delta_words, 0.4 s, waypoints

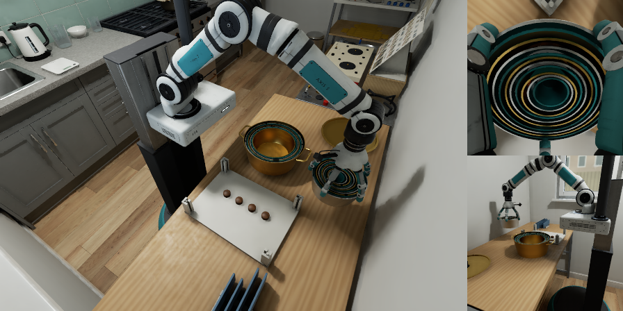R 327 634 472, 1 100 0, 73 -1 68, 158, tips 0 -90 146, 87 -29 144, 56 76 143, -56 76 143, -87 -29 145. Base. Camera 835, -2 74 67, 100 3 0

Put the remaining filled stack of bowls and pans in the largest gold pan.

R left 54 up 7 away 86 tipaway 0 close 3t500538505i448515505m468454506r532456506l550515505 B500500500
